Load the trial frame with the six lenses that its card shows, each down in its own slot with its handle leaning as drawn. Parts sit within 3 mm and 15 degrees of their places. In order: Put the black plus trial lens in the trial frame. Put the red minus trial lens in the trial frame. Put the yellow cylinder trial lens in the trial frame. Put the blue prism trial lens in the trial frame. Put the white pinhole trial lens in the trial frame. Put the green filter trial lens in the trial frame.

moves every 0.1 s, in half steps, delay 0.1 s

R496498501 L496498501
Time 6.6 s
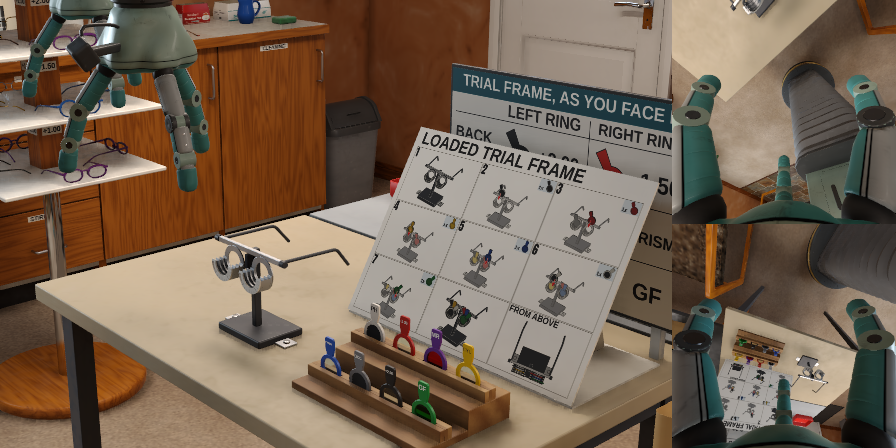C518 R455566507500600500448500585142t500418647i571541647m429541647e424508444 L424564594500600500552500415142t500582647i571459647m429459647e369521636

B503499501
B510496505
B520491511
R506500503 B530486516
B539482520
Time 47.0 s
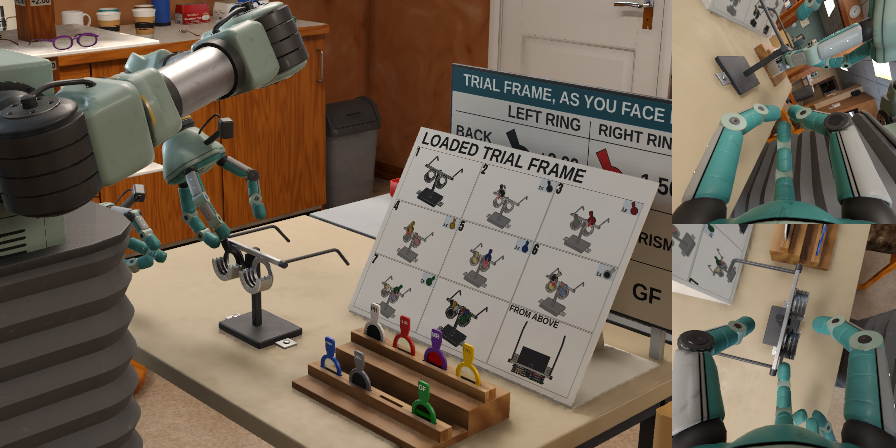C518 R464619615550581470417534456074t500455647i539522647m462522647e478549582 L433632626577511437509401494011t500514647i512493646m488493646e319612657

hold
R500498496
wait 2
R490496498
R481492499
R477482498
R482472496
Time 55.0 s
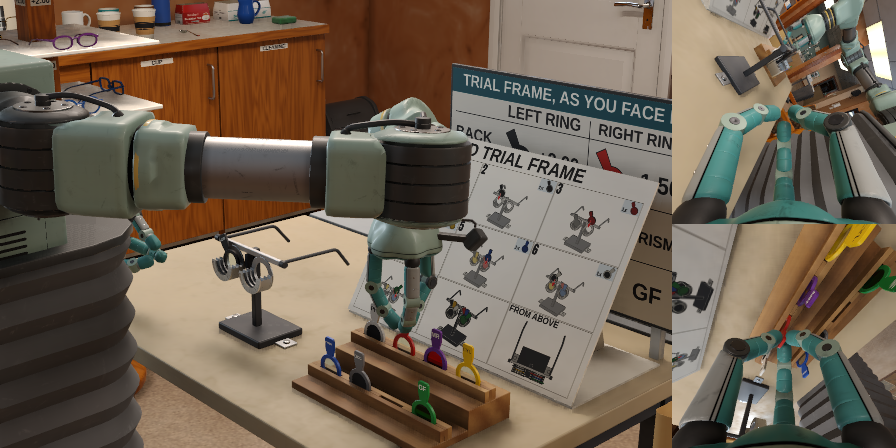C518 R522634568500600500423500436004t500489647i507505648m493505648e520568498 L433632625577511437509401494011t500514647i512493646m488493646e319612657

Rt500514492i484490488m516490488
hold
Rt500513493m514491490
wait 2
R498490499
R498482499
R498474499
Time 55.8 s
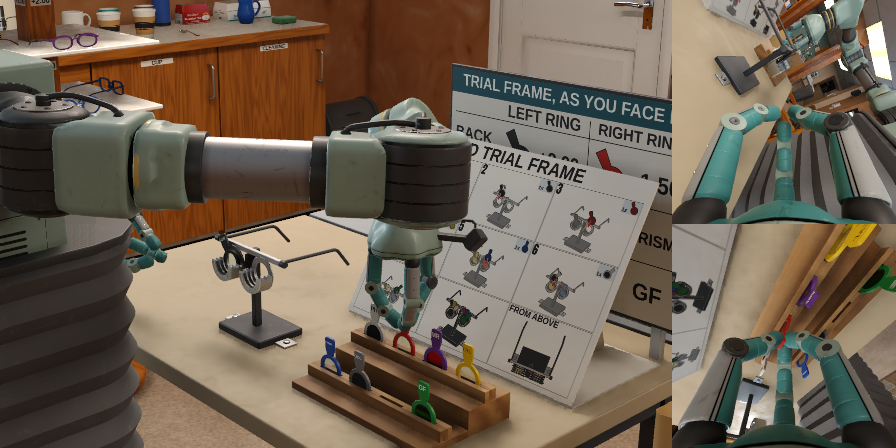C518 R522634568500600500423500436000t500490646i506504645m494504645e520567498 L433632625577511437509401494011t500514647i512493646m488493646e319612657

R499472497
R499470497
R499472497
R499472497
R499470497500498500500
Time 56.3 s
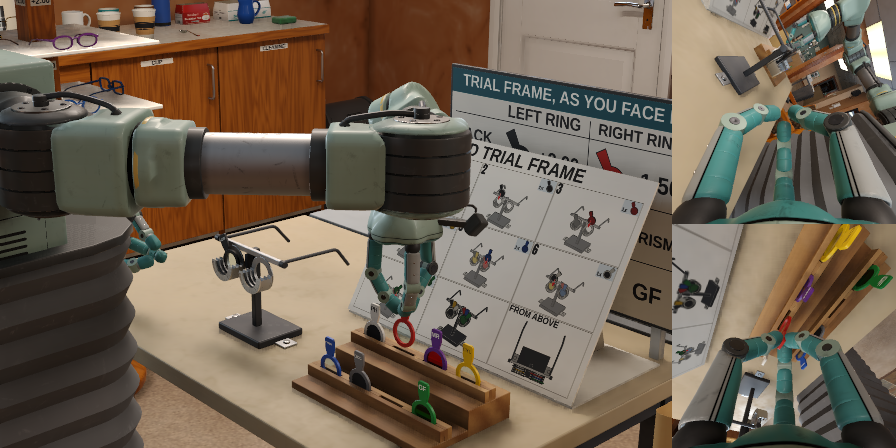C518 R522629568500600500423500436000t500490646i506504645m494504645e520565497 L433632625577511437509401494011t500514647i512493646m488493646e319612657

R498460499
R496450500500496500500
R490440503501496498500
R484436503503496499500
R476442506501496498500
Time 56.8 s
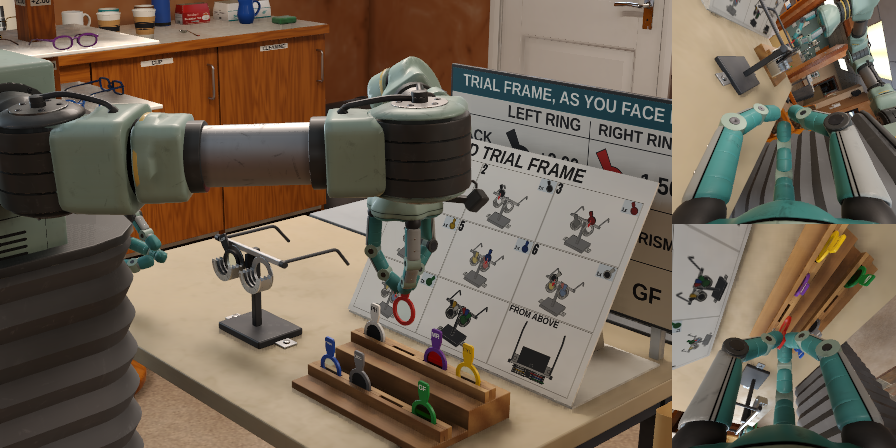C518 R521619568500600500425500434000t500490646i506504645m494504645e519559497 L433632625577511437509401494011t500514647i512493646m488493646e319612657

R469450508501496498500
R458462514499496497500
R446470518497498497500
R432478524495498496500
R419482530493500495500
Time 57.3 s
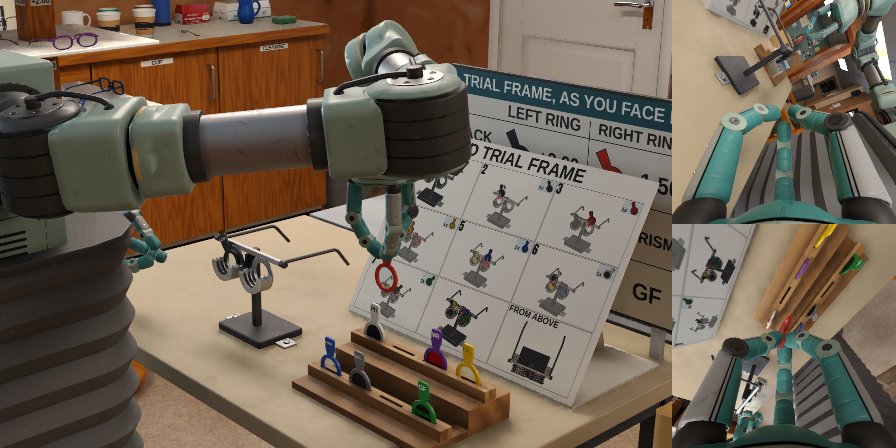C518 R514610571502600500426502432000t500490646i506504645m494504645e519555502 L433632625577511437509401494011t500514647i512493646m488493646e319612657

R410486535493500495500
R404490539493500495500
R407494544494500493500
R412496548492500493500
R420498554492500493500
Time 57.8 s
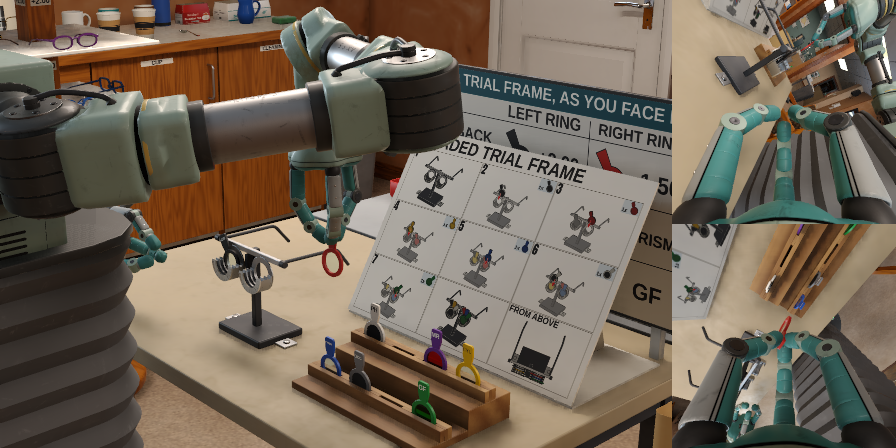C518 R497608578506600495427501432000t500490646i506504645m494504645e519552515 L433632625577511437509401494011t500514647i512493646m488493646e319612657

R426502556490500492500
R430506555490500492500
R435508555490500492500
R442508553492500493500
R452508550492500493500
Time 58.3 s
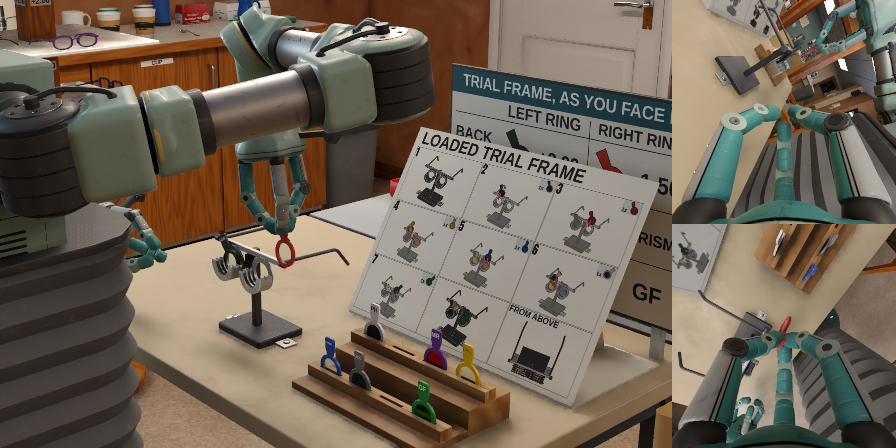C518 R481609590512599488427501432000t500490646i506504645m494504645e513550538 L433632626577511437509401494011t500514647i512493646m488493646e319612657

R461512547492500493500
R469518544494500493500
R475524540496500494500
R480526531497500497500
R487518519
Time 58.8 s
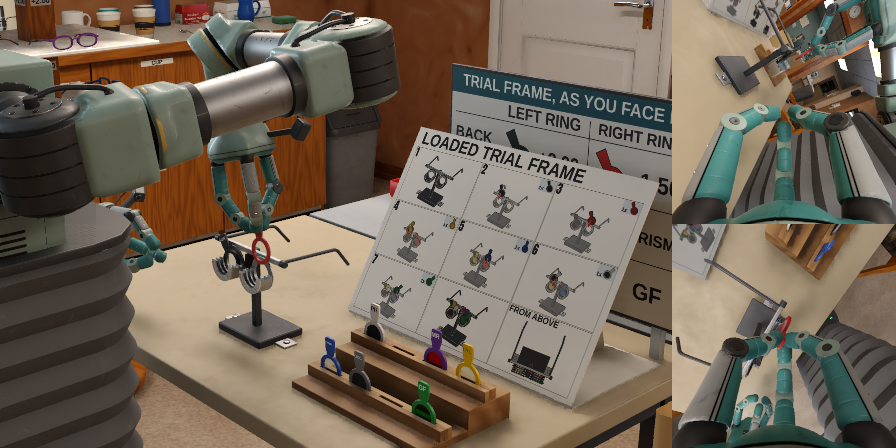C518 R473613600517597482427501432000t500490646i506504645m494504645e505550555 L433632626577511437509401494011t500514647i512493646m488493646e319612657

hold
hold
hold
hold
R501498498
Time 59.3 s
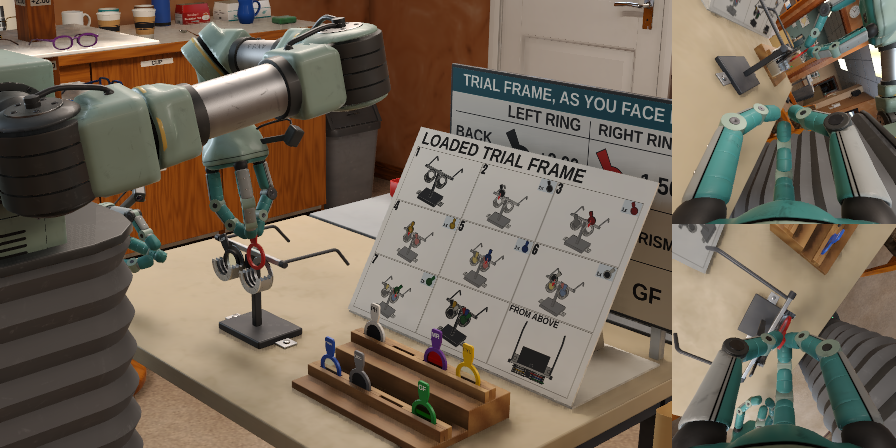C518 R471615603518597482427501432000t500490646i506504645m494504645e503552558 L433632626577511437509401494011t500514647i512493646m488493646e319612657

hold
R501498496504500500500
R502500494506502500500
R503500492510502502500
R503502492509502503500
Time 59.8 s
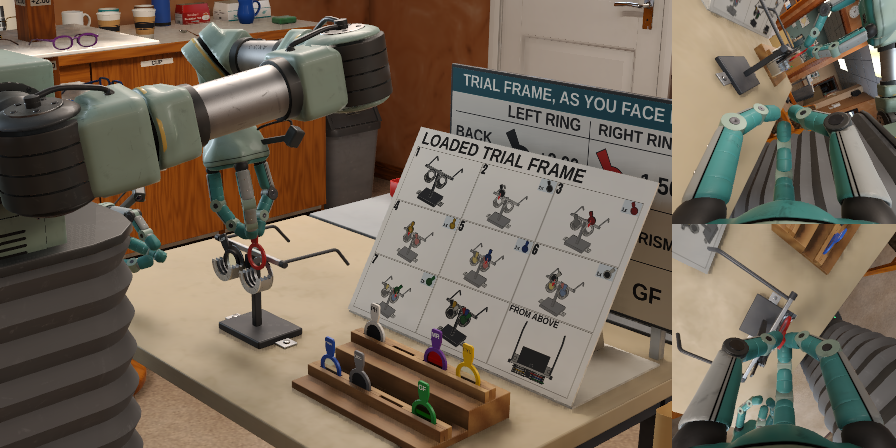C518 R472616603517597484426502432000t500490646i506504645m494504645e504553557 L433632626577511437509401494011t500514647i512493646m488493646e319612657

R505502493512502502500
R505504493512502502500
R504504495512500502500
R502506494511500504500
R502506494509500505500
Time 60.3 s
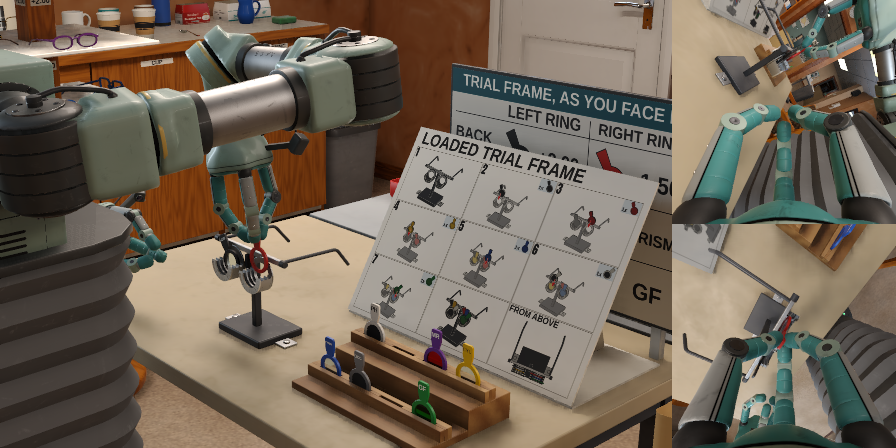C518 R473617603515599492426506433000t500490646i506504645m494504645e507556552 L433632626577511437509401494011t500514647i512493646m488493646e319612657

R502508494507500505500
R502508494505500504500
R500508496503500503500
hold
hold
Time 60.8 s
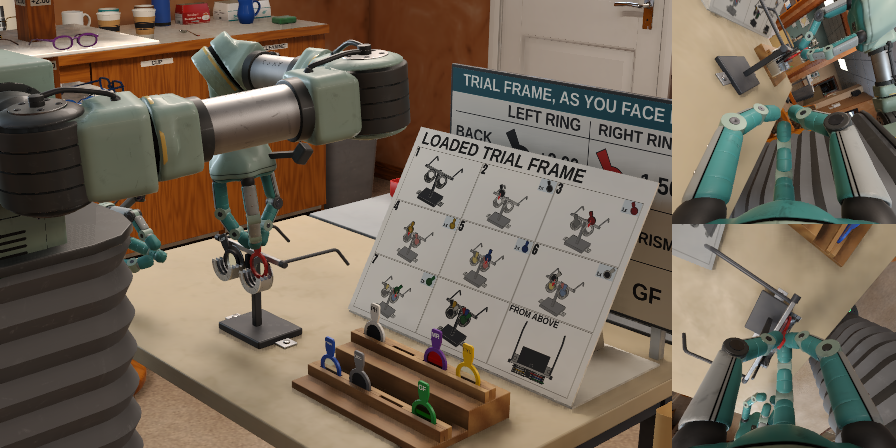C518 R473619602512599496425506434000t500490646i506504645m494504645e509558550 L433632626577511437509401494011t500514647i512493646m488493646e319612657

hold
hold
hold
R501498496
R502498494
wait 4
R501500498
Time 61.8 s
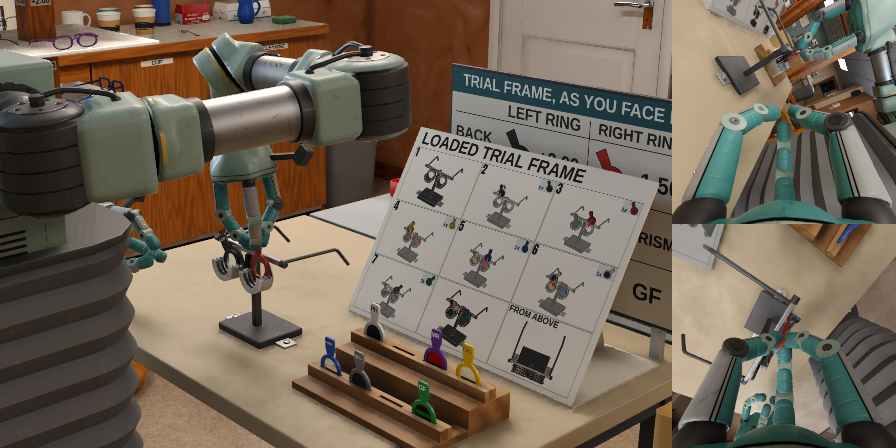C518 R473619602512599496425506434000t500490646i506504645m494504645e509559550 L433632626577511437509401494011t500514647i512493646m488493646e319612657

R501502498
R499504497
R499504497
R499504497
R499506497
R499506497
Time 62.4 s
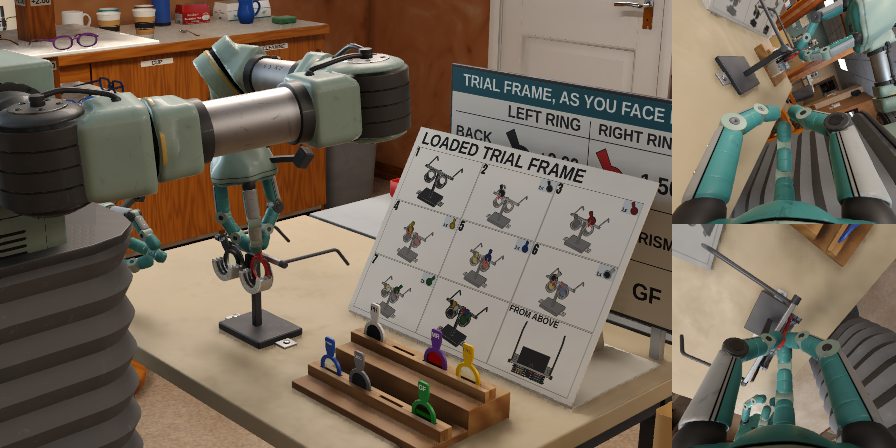C518 R473620602512599496425506434000t500490646i506504645m494504645e509559550 L433632626577511437509401494011t500514647i512493646m488493646e319612657

R500506496
R501504496
R501504496
hold
R501504498
hold
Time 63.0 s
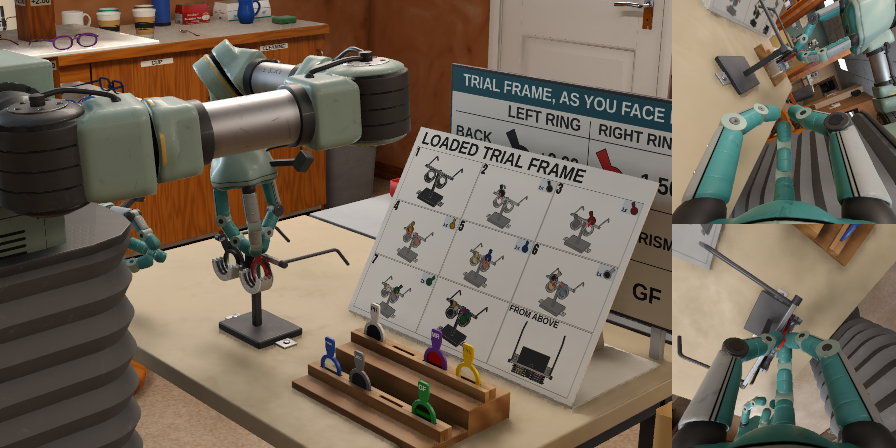C518 R473621602512599496425507434000t500490646i506504645m494504645e509560550 L433632626577511437509401494011t500514647i512493646m488493646e319612657

hold
R500502496t500509495i489493493m511493493
R501498496t500503499i496497498m504497498
Rt500499500i501500500m499500500
Rt500498500i502501500m498501500
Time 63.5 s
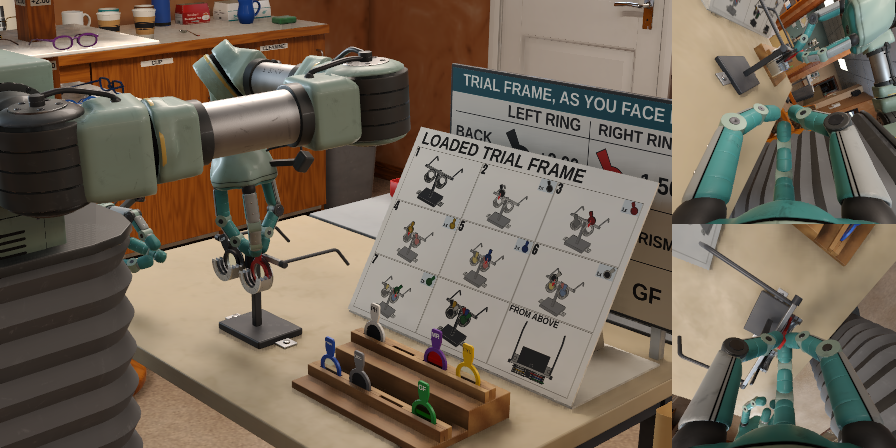C518 R473621602512599496425507434002t500490646i506505646m494505646e509560550 L433632626577511437509401494011t500514647i512493646m488493646e319612657

Rt500498500
hold
Rt500499500
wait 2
Rt500496500i504502500m497502500
R499498497m496502500
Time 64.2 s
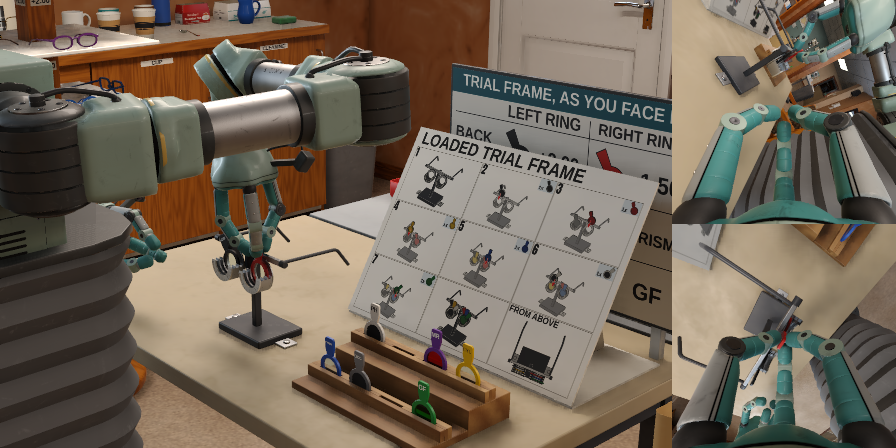C518 R473621602512599496425506434006t500488646i508506646m492506646e509560550 L433632626577511437509401494011t500514647i512493646m488493646e319612657

Ri504502500
Rt500499500i503501500m497501500
Ri502500501m497500501
Ri502500501m498500501
hold
hold
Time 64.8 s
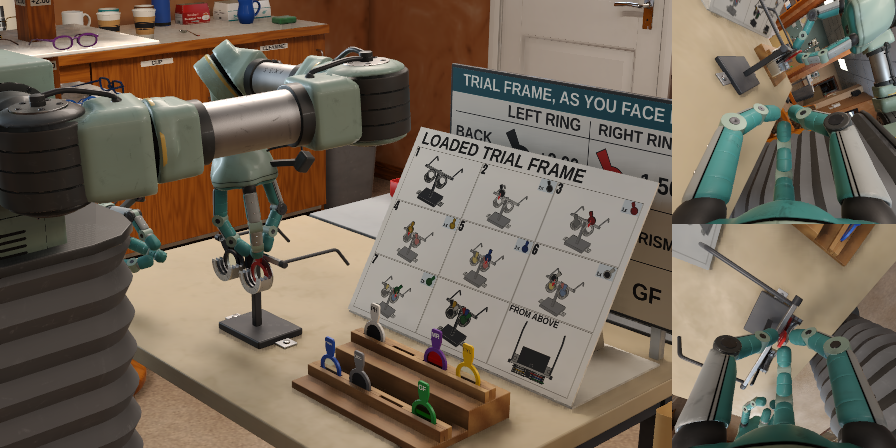C518 R473622602512599496425506434016t500484646i513508646m487508647e509560550 L433632626577511437509401494011t500514647i512493646m488493646e319612657

R501494498501500503500t500492500i508504500m492504500
R501492498
R504490500502502507500
R508492503500502511500
R511494506501504513500
R510498508500502513500
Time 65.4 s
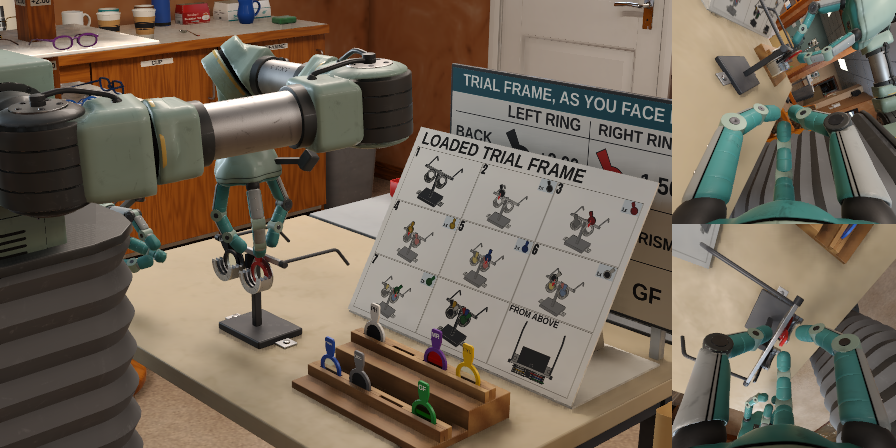C518 R474620603508600496425503434032t500476646i521512646m479512647e510561548 L433632626577511437509401494011t500514647i512493646m488493646e319612657

R511498506
R509498505
R505498504
R501496503
R497496501
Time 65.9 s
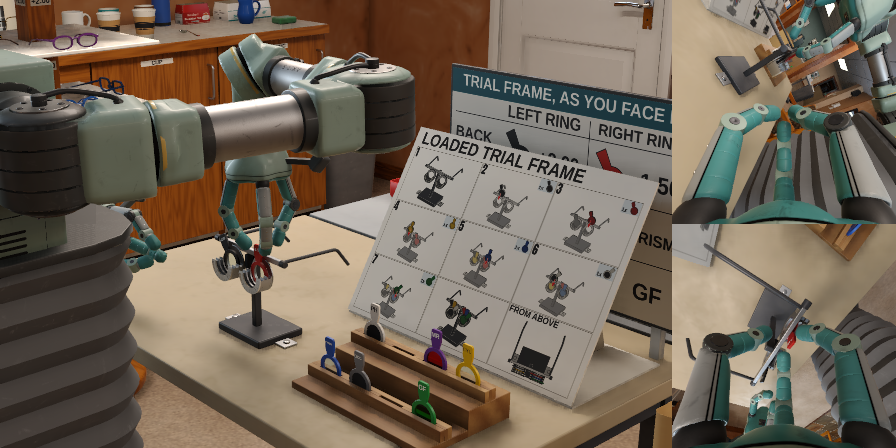C518 R476620605503600496424500435032t500476646i521512646m479512647e510562548 L433632626577511437509401494011t500514647i512493646m488493646e319612657

hold
R496498500
R496498500
R495498502
R495498502
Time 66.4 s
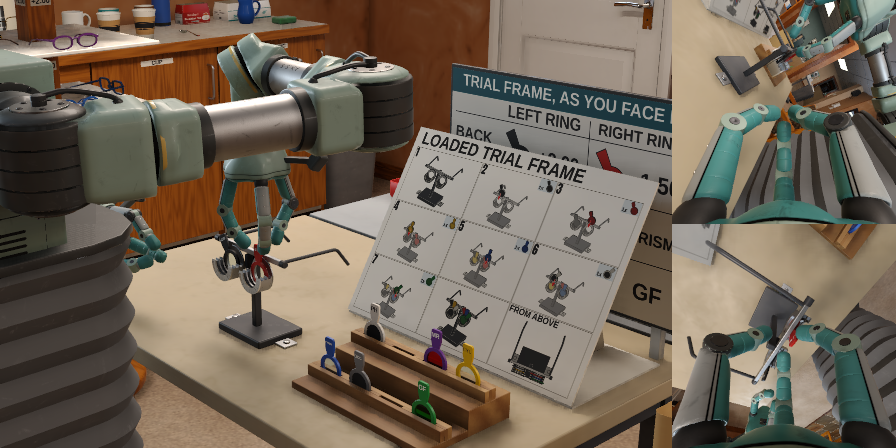C518 R475620606503600496424500435032t500476646i521512646m479512647e510562549 L433632626577511437509401494011t500514647i512493646m488493646e319612657

R495498502
R495498502
R495498502
R495498502
R495498502
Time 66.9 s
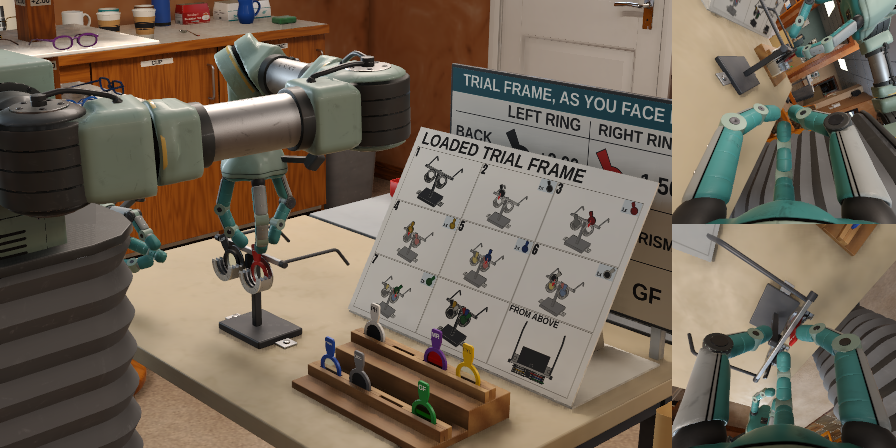C518 R474620607503600496424500435032t500476646i521512646m479512647e509562550 L433632626577511437509401494011t500514647i512493646m488493646e319612657

hold
R497498501
R496498500
R496498500
R496498500
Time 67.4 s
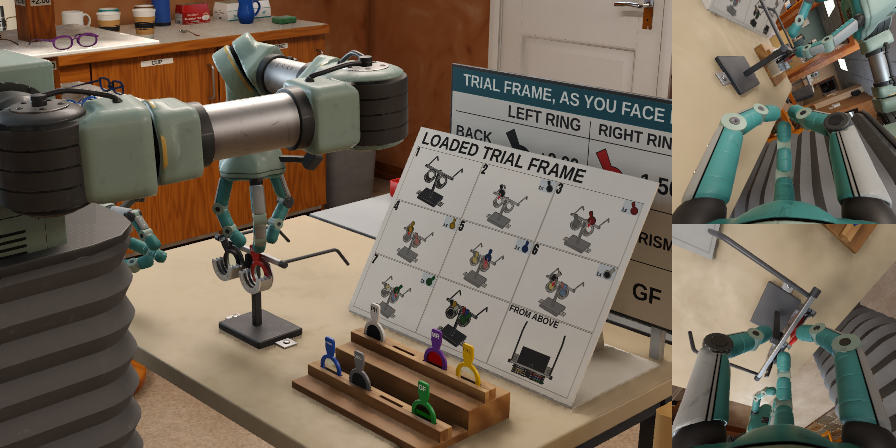C518 R473620608503600496424500435032t500476646i521512646m479512647e509562551 L433632626577511437509401494011t500514647i512493646m488493646e319612657

hold
hold
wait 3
R499498497
hold
R498496499
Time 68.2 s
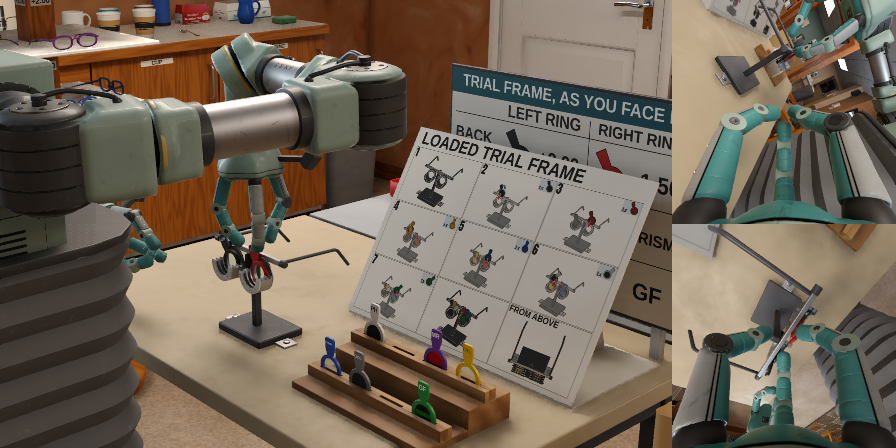C518 R473621608503600496424500435032t500476646i521512646m479512647e508562551 L433632626577511437509401494011t500514647i512493646m488493646e319612657

hold
hold
hold
R501490492
R502484488
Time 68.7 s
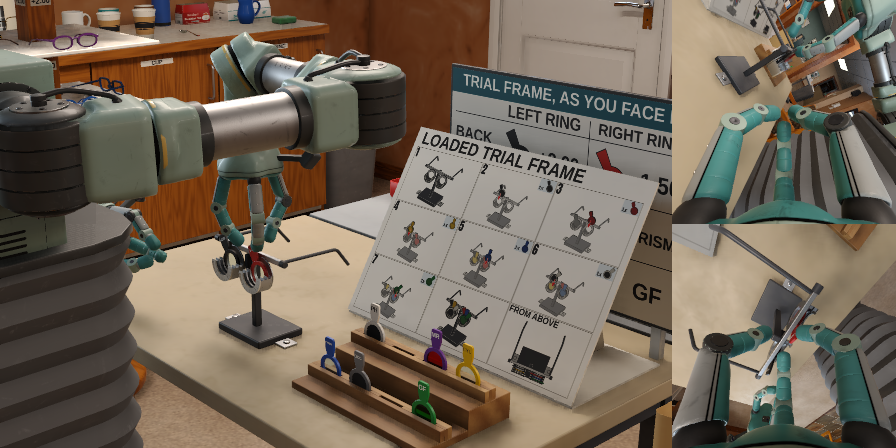C518 R473620609503600496424500435032t500476646i521512646m479512647e508562552 L433632626577511437509401494011t500514647i512493646m488493646e319612657

R505478487
R504474489e502494494
R503472491
R506474489
R515478482502502501500
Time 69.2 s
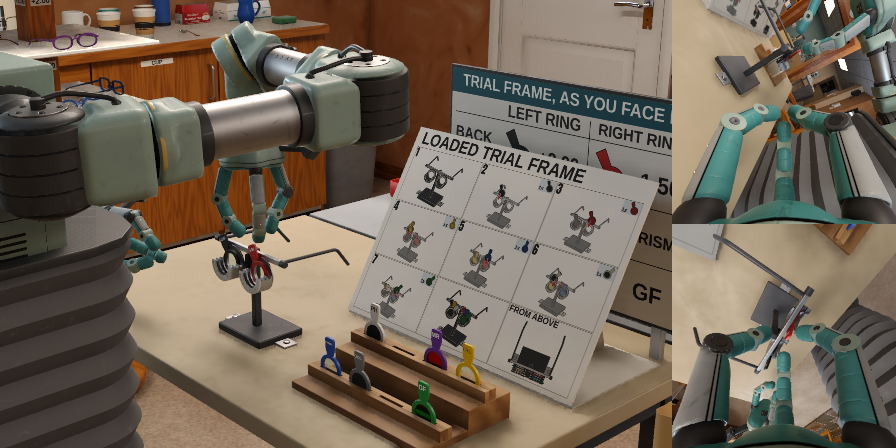C518 R473616607503600496424500435032t500476646i521512646m479512647e509559550 L433632626577511437509401494011t500514647i512493646m488493646e319612658

R526484471
R536488460
R542488456503500503500
R545486453
R548486450503500503500
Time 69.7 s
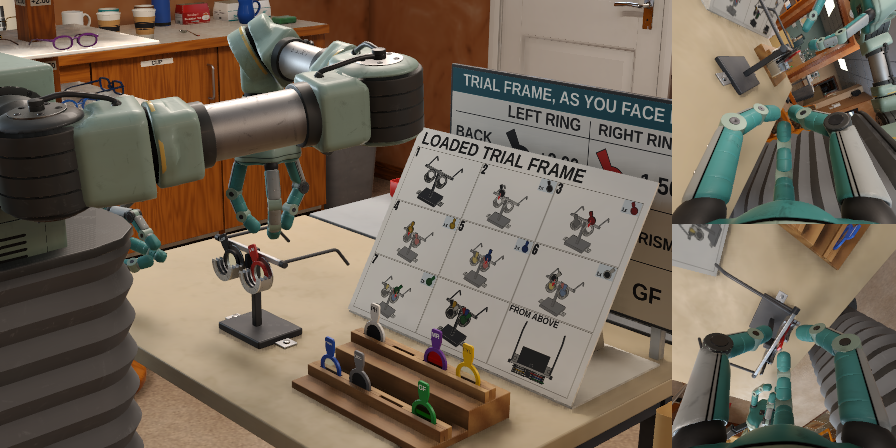C518 R480613601502600497424500436032t500476646i521512646m479512647e512558543 L433632626577511437509401494011t500514647i512493646m488493646e319612658

R554488447
R559490443503500503500
R563492440
R566494437503500503500
R569498434
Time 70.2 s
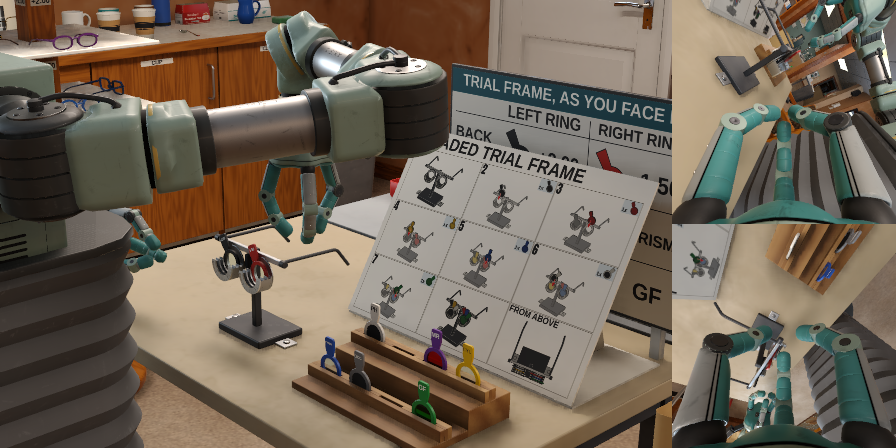C518 R492611590500600499424500436032t500476646i521512646m479512647e517557527 L433632626577511437509401494011t500514647i512493646m488493646e319612658

R573500431
R575502430
R577506430
R576508432
R576510434
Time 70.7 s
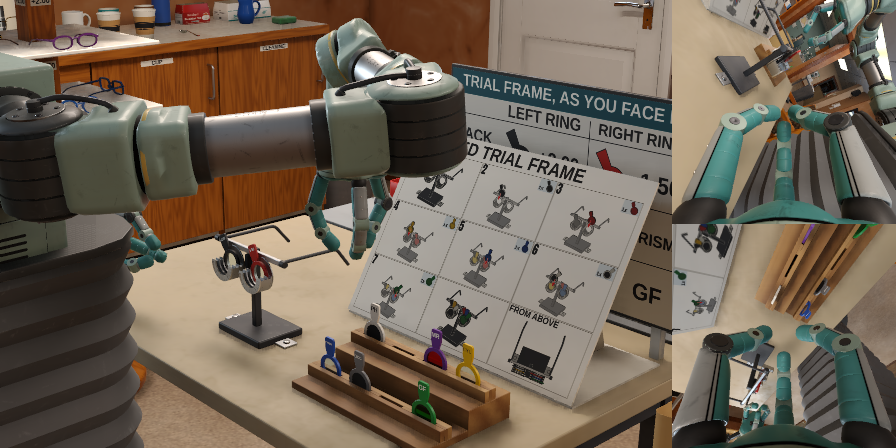C518 R508612576499600500424500435032t500476646i521512646m479512647e520557508 L433632625577511437509401494011t500514647i512493646m488493646e319612658

R574512433
R574514433
R569516434
R566518437
R560518441
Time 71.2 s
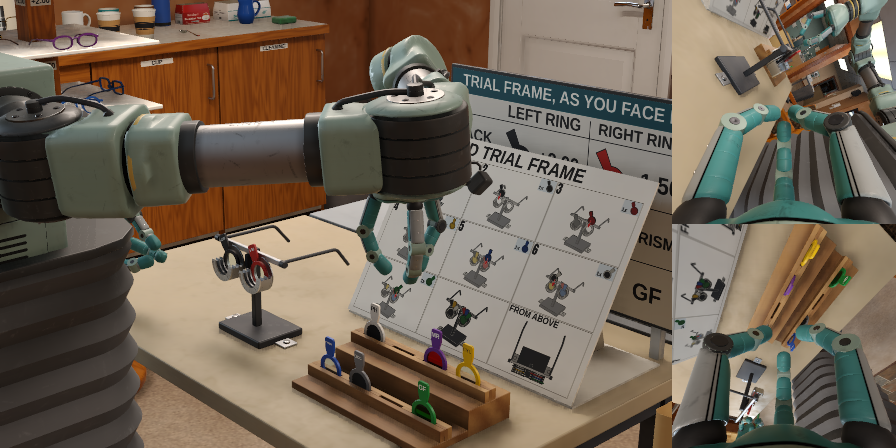C518 R523615562499600500424499435032t500476646i521512646m479512647e519559493 L433632625577511437509401494011t500514647i512493646m488493646e319612658

R555520444
R547520449
R541522453
R534528459
R530536464
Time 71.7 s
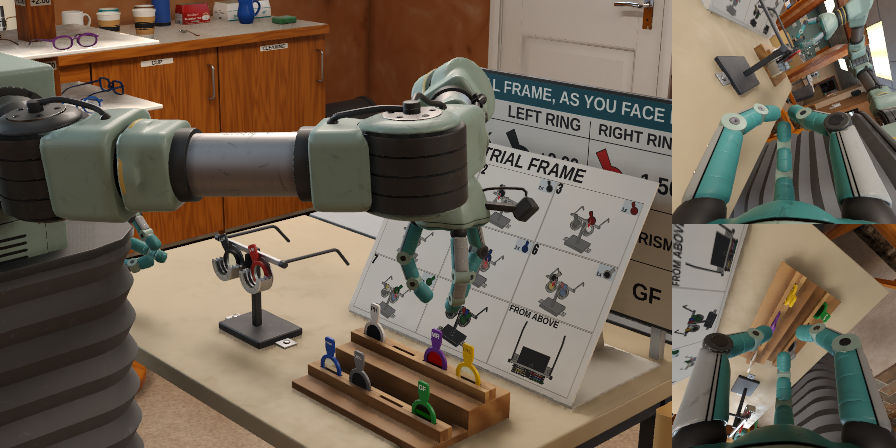C518 R535621550499600500424499435032t500476646i521512646m479512647e516561482 L434632625577511437509401494011t500514647i512493646m488493646e319612658

R525540467
R520538473
R513526481
hold
R500502496
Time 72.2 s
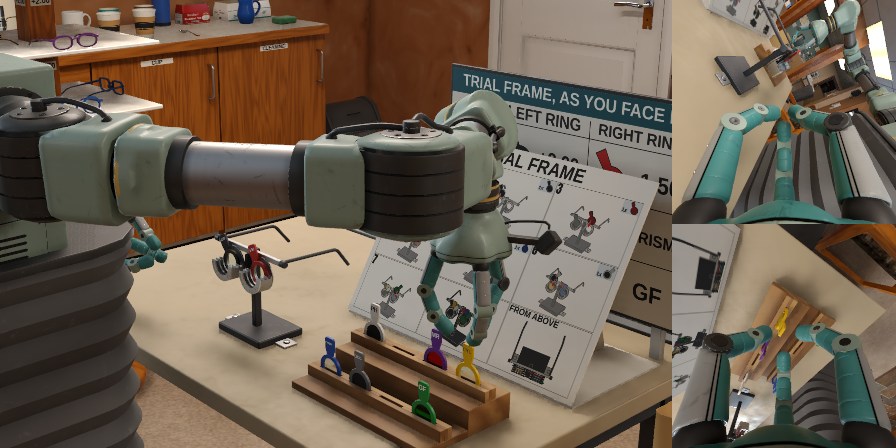C518 R540628545499600500424499435032t500476646i521512646m479512647e516565479 L434632625577511437509401494011t500514647i512493646m488493646e319612658

hold
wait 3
R495496502
hold
hold
hold
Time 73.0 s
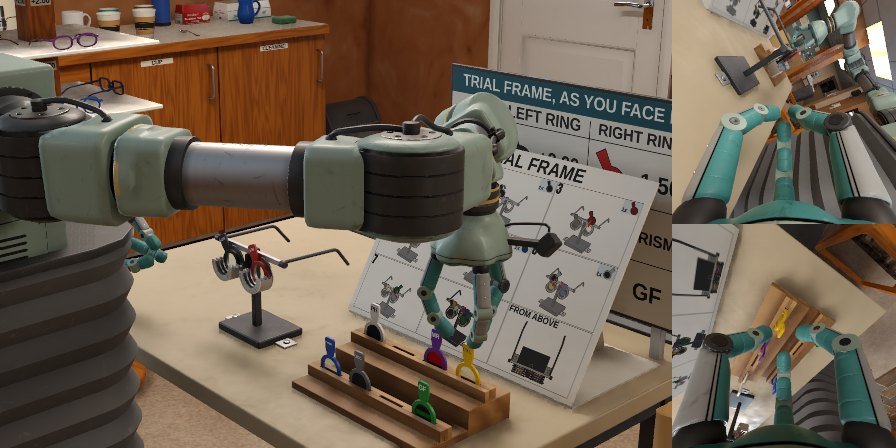C518 R539628545500600500424500436032t500476646i521512646m479512647e516565479 L434632625577511437509401494011t500514647i512493646m488493646e319612658

hold
R498500499i498499499m502499499
R498504499t500505498i493496497m508496497
R497508501t500501500i498499499m502499499
R497510501t500505498i493496497m507496497
R497512501t500499502i502501502m498501502
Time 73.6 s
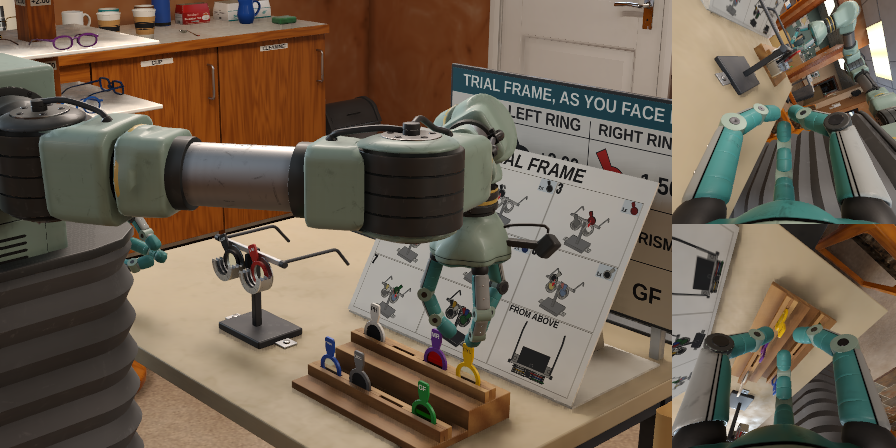C518 R539629546500600500424500435024t500479645i517510645m483510645e516565479 L434632625577511437509401494011t500514647i512493646m488493646e319612658

R496512499t500501500i498499500m502499500
R496512499t500498501i504502502m496502502
R496510499
R498508499t500499501
R498508499i501501501
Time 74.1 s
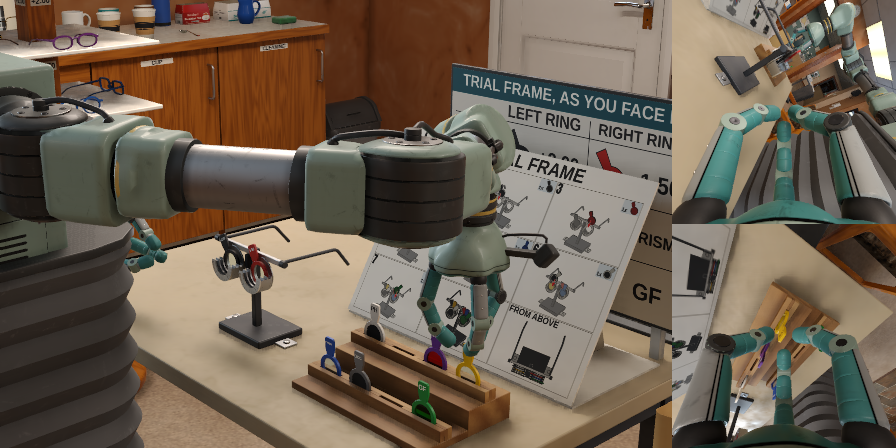C518 R539632546500600500424500435027t500478646i518510646m482510646e516567480 L434632625577511437509401494011t500514647i512493646m488493646e319612658

hold
hold
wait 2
R499498497
R501500496
hold
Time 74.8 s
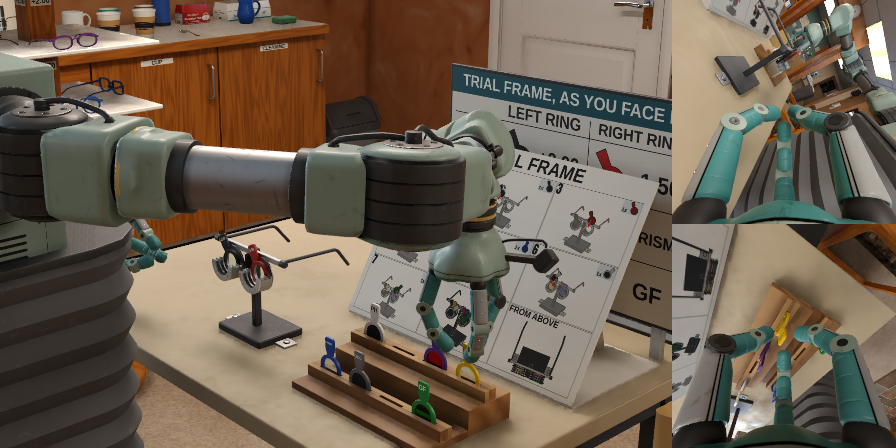C518 R539633546500600500424500435028t500478647i519511647m481511646e516567480 L434632625577511437509401494011t500514647i512493646m488493646e319612658

hold
hold
hold
Rt500505500i496497500m504498500
hold
Rt500505500i495497500
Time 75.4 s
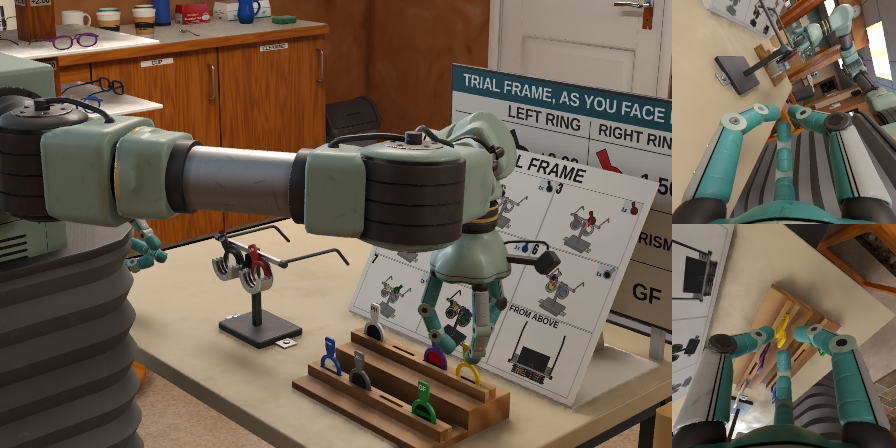C518 R540634545500600500424500435022t500481647i517509647m483510646e516567480 L434632625577511437509401494011t500514647i512493646m488493646e319612658

Rt500505500i495497500m504498500
Rt500505500i495497500m504498500
Rt500505500i495497500
Rt500505500i495497500m504498500
Rt500505500i495497500m504498500
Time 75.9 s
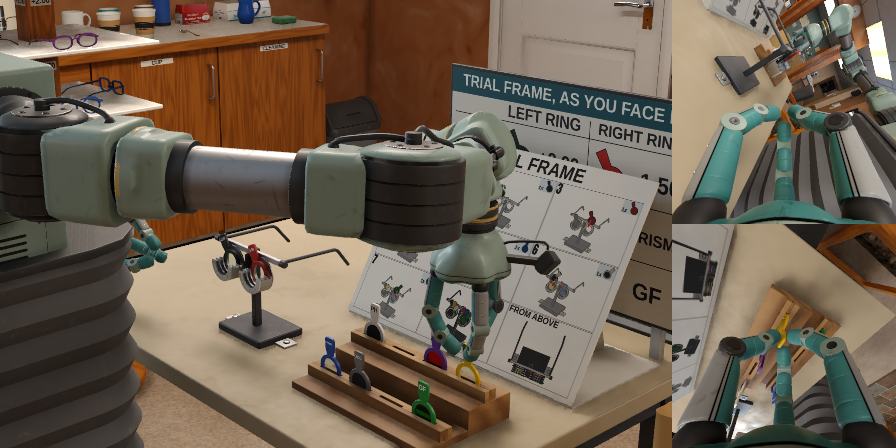C518 R540634545500600500424500435009t500488647i510506647m488507646e516567480 L434632625577511437509401494011t500514647i512493646m488493646e319612658

Rt500505499i495497499m504498500
Rt500500499i499500499m504497500
Rt500505498i494496497m504497498
Rt500510495i488492493m509494494
Rt500515492i483489489m513492490
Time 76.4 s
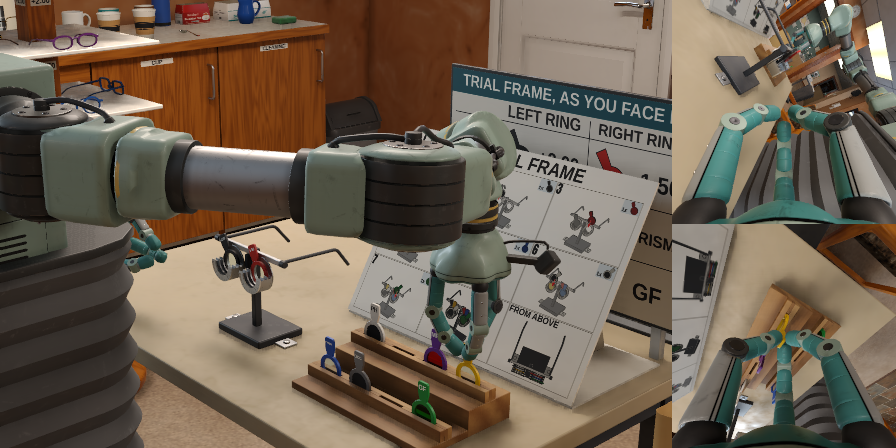C518 R540634546500600500424500435004t500489647i508505647m492505647e516567480 L434632625577511437509401494011t500514647i512493646m488493646e319612658

Rt500515492i485489489m512491491
hold
Ri487488490
R496494499
R496486499
R498478499
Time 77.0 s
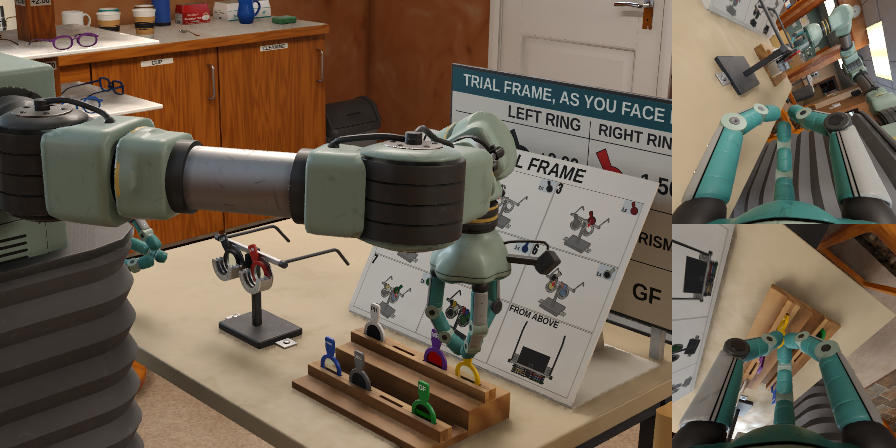C518 R540634546500600500424500435000t500491647i505505646m493505645e516567479 L434632625577511437509401494011t500514647i512493646m488493646e319612658

R498474499
R498474499
R496474499i488487490m511490492
R496474499
R496474499
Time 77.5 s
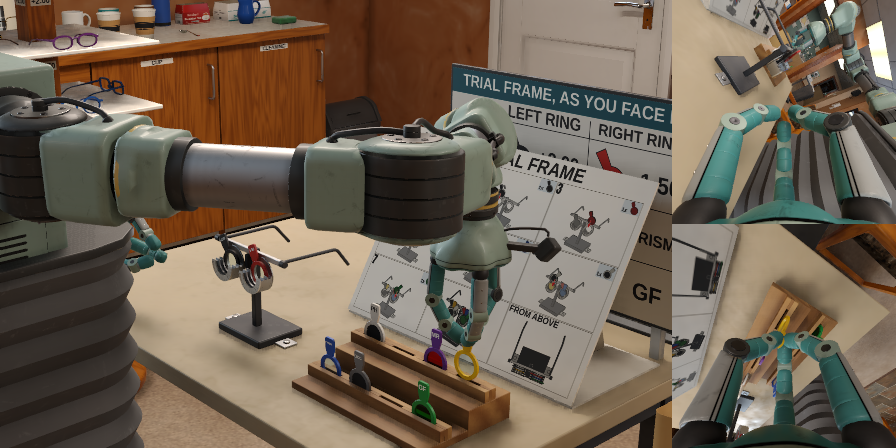C518 R539629546500600500424500436000t500491647i505504646m493505645e516565479 L434632625577511437509401494011t500514647i512493646m488493646e319612658

R498476499
hold
Ri489487491m510490493
hold
hold
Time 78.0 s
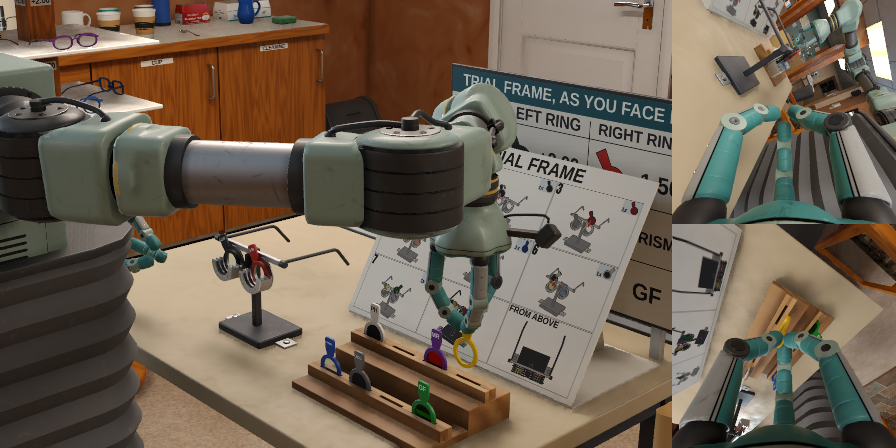C518 R539626545500600500424500436000t500490647i505504646m493504645e516564479 L433632625577511437509401494011t500514647i512493646m488493646e319612658

R493480502501498498500
R490460505503498497500
R482440508504496495500
R477436511
R471442515503496497500t500516491i490486491m509491493
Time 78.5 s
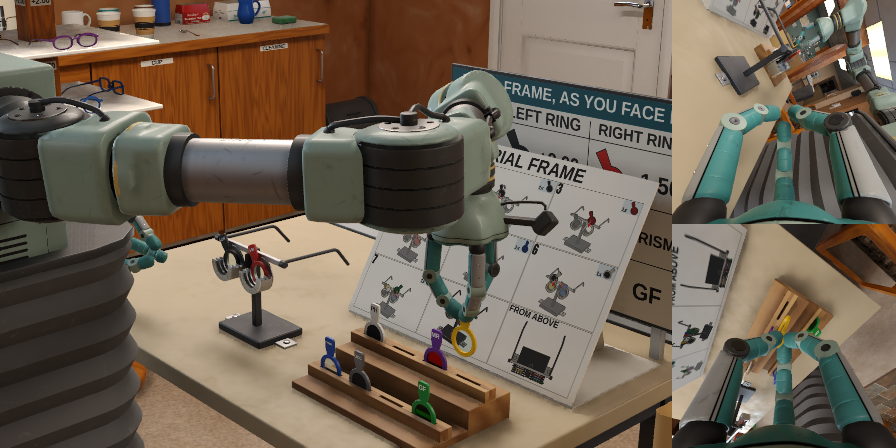C518 R538619546501600501425502434000t500490647i506504646m494504645e515561478 L434632625577511437509401494011t500514647i512493646m488493646e319612658

R467454520503498497500
R459466523
R451476529
R442480536
R433482543
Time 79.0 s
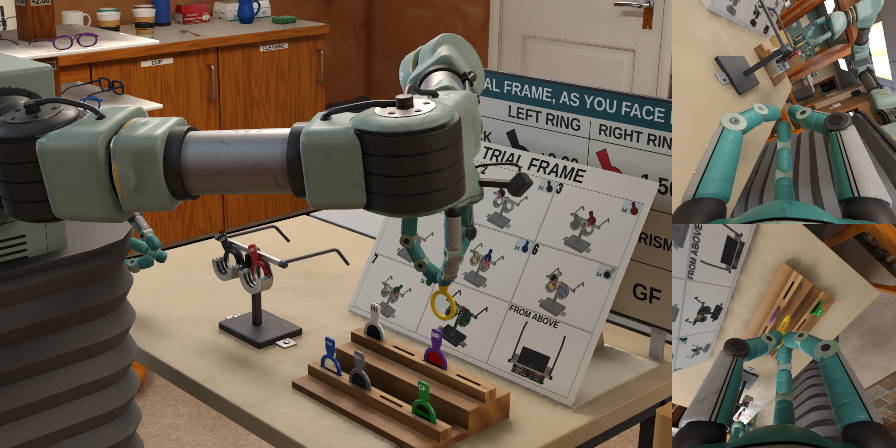C518 R530611551503600503425504434000t500490647i506504646m494504645e516558481 L434632625577511437509401494011t500514647i512493646m488493646e319612658

R423484553i491486491m508491493
R415486556
R409486560
R407486562
R407490561i491486492m507491494
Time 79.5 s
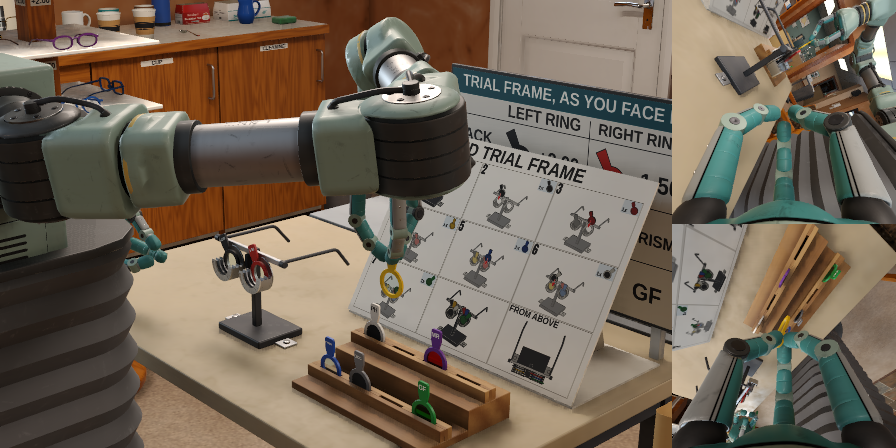C518 R515609562503600503425504434000t500490647i506504646m494504645e518557490 L434632625577511437509401494011t500514647i512493646m488493646e319612658

R407496562
R410500558
R412500559
R415500558
R415500556
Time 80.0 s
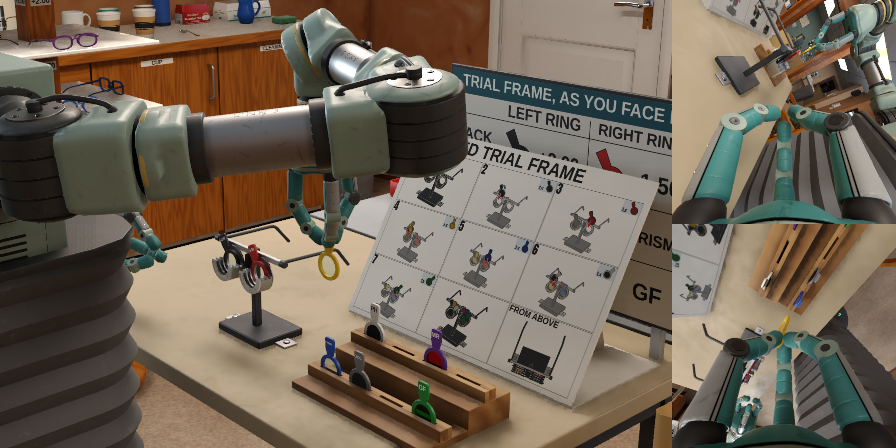C518 R496608575503600503425504434000t500490647i506504646m493504645e519557508 L433632625577511437509401494011t500514647i512493646m488493646e319612658

R419502557
R423502559m506490495
R428504563
R432508562501500503500
R438510563503500503500
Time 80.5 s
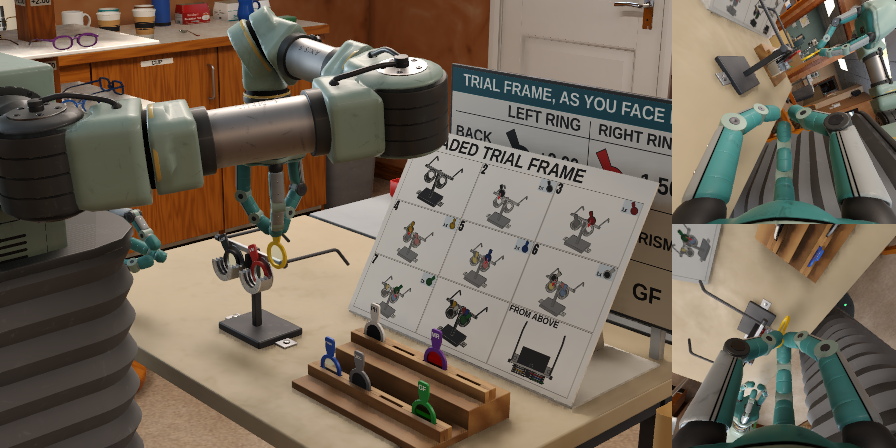C518 R479609588503600503425504434000t500490647i505504646m493504645e517557529 L433632626577511437509401494011t500514647i512493646m488493646e319612658

R443510562
R448508560506500502500
R452508555
R460510551505500504500
R469512550
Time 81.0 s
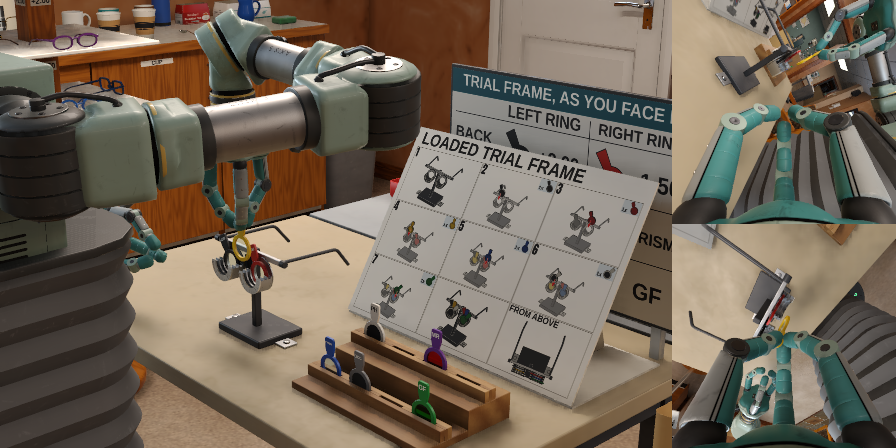C518 R467611602502600505425504434000t500490647i505503646m493504645e511560546 L433632626577511437509401494011t500514647i512493646m488493646e319612658

R476514549
R482512542504500501500
R488508527
Rt500517490i492487492m506490494
hold
